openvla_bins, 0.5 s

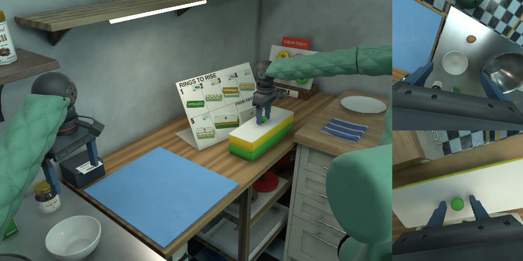R 284 -50 1412, 4 88 48, -67 38 -64, 55. L -287 104 797, 4 88 48, -48 44 -76, 110. Base. Camera 759, -4 -88 -48

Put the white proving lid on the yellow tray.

127 114 120 129 128 128 157 128 128 128 128 128 128 255 128 128 128
